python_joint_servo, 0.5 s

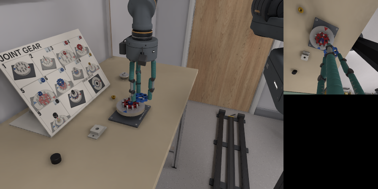R joints 48 -68 45 104 -8 36 34, 521 16 111, 0 1 -100, -42 -91 -1, 51. Torso joints 884. Base. Camera 299 591 464, 31 -81 -50, -93 -37 2
arm.servo_j([0.834, -1.180, 0.790, 1.808, -0.136, 0.629, 0.593])
arm.gripper.move(0.051)
torso.move(0.884)
base.move(0.000, 0.000, 0.000)

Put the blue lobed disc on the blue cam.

arm.servo_j([0.792, -1.063, 0.847, 1.640, -0.190, 0.757, 1.342])
arm.gripper.move(0.048)
torso.move(0.883)
